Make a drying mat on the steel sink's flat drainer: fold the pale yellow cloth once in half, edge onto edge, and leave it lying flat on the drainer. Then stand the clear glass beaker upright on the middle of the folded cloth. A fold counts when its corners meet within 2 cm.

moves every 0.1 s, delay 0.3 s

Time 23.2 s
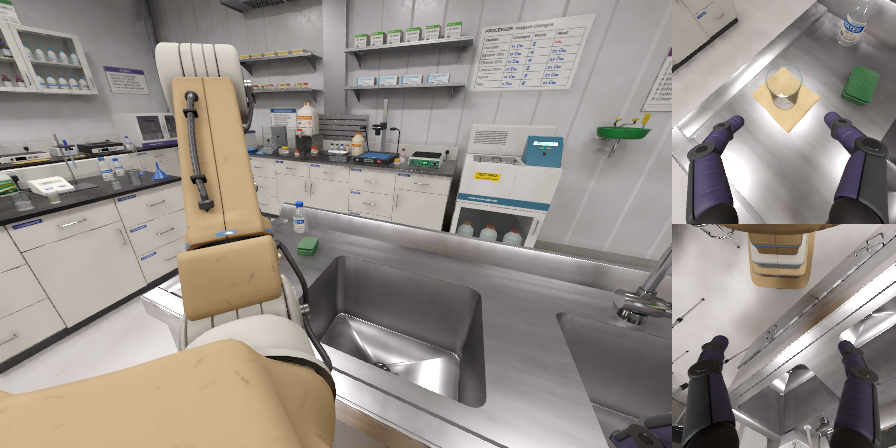C525 R558555255500600500468500595126t500426646i500574647e538485192 L434588422481576562596500529095t500556646i500444647e460495339

hold
hold
hold
hold
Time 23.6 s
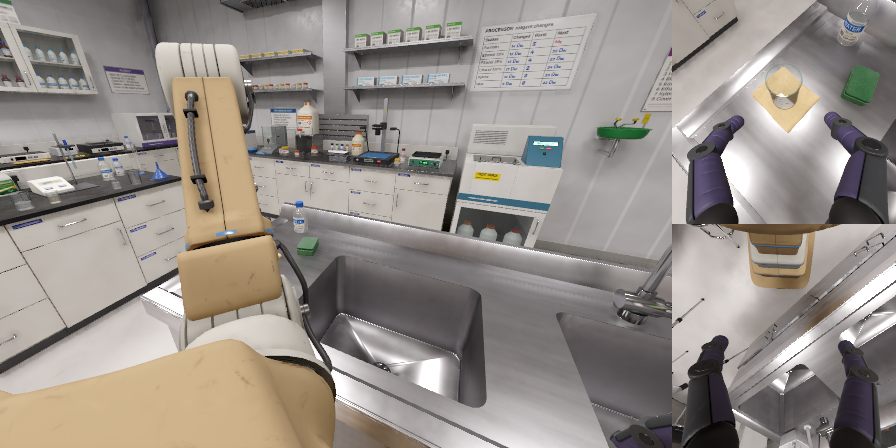C525 R558555255500600500468500595126t500426646i500574647e538485192 L434588422481576561596500529095t500556646i500444647e460495338

L499498498
hold
hold
hold
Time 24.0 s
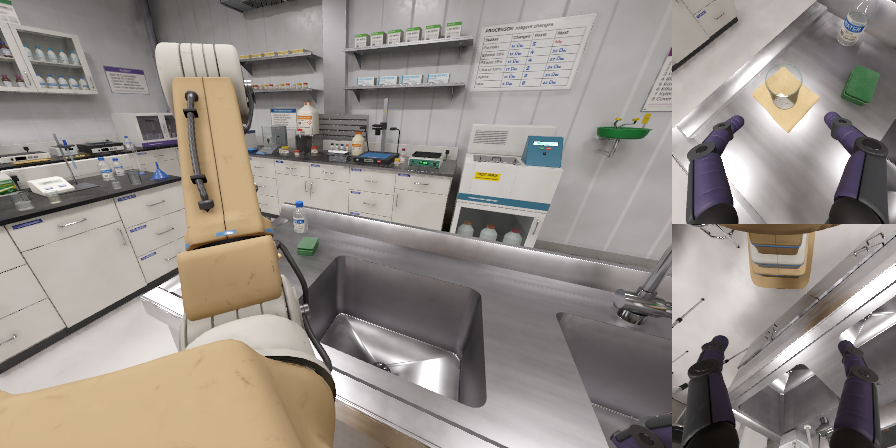C525 R558555255500600500468500595126t500426646i500574647e538485192 L434588422481576561596500529095t500556646i500444647e460495338

done
